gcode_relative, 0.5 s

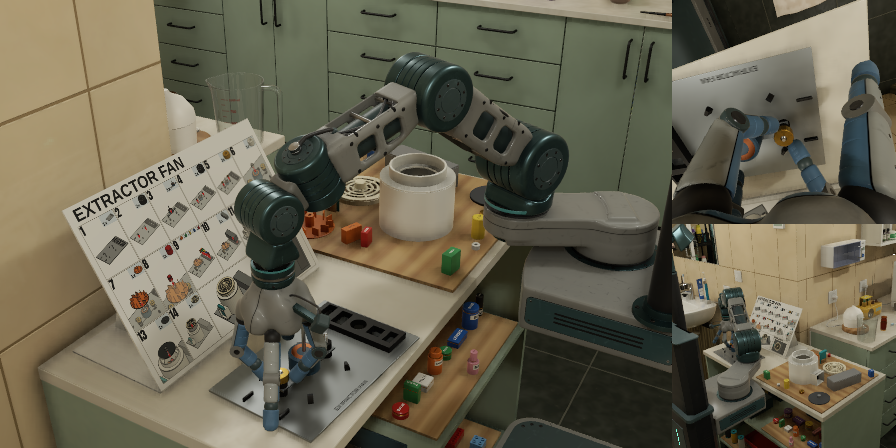R 389 522 46, -1 -1 -100, 89 46 -1, 23, tips 0 -22 156, 109 0 151, 0 21 155, -97 0 156. Base. Camera -176 1286 797, 46 -75 -47, -86 -51 -1

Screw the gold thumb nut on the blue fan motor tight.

G91 G1 X-1.1 Y2.3 Z-0.4 A0.0 B-0.1 C15.6 S21.5
